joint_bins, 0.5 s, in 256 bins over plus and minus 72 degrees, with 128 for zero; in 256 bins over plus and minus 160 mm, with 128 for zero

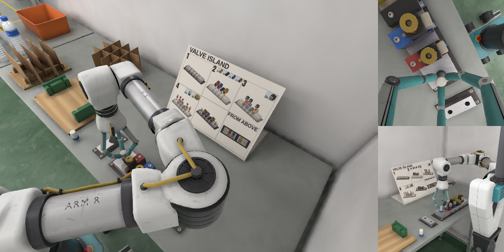R joints 96 44 -92 120 -89 89 136, 394 -96 75, 0 0 -100, -50 87 -1, 17, tips 0 -15 199, 14 7 199, -12 8 199. Torso joints 325. Base. Camera 215 -532 696, 51 42 -75, 65 -76 2

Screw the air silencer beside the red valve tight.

128 128 128 128 128 128 140 30 128 121 129 137 133 131 120 134 131 128 128 128 128
